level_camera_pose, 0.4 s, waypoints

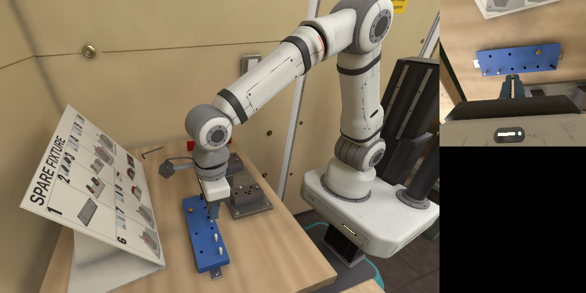R -25 396 345, 0 100 0, -30 0 95, 5. Camera 473, -1 53 85, 100 2 0
R494599336500600500470500595005

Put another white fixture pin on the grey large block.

R497590350501600500483500599000
